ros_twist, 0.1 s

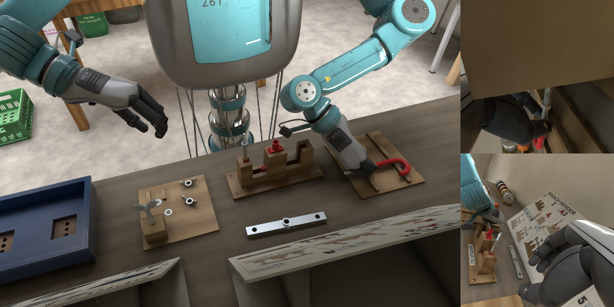R 418 -216 207, -1 37 -93, 62 73 29, 28, tips 15 25 124, 21 68 125, 4 68 125. L 471 208 25, -2 71 -71, -100 -3 0, 0, tips 15 -39 124, 17 -57 125, 7 -43 67. Base. Camera 856 -161 565, -68 12 -72, 24 97 -6

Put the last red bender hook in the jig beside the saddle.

right_twist: {linear: {x: 0.000, y: 0.000, z: 0.000}, angular: {x: 0.00, y: 0.00, z: 0.00}}
right_gripper: {position: 0.028}
right_thumb: {thumb_x: 0.000, thumb_y: 0.000, thumb_z: 0.000}
right_index: {index_x: 0.000, index_y: 0.000, index_z: 0.000}
right_middle: {middle_x: 0.000, middle_y: 0.000, middle_z: 0.000}
left_twist: {linear: {x: 0.000, y: 0.002, z: 0.017}, angular: {x: -0.28, y: 0.00, z: 0.00}}
left_gripper: {position: 0.000}
left_thumb: {thumb_x: 0.000, thumb_y: 0.000, thumb_z: 0.000}
left_index: {index_x: 0.000, index_y: 0.000, index_z: 0.000}
left_middle: {middle_x: 0.000, middle_y: 0.000, middle_z: 0.000}
cmd_vel: {linear: {x: 0.000, y: 0.000}, angular: {z: 0.00}}
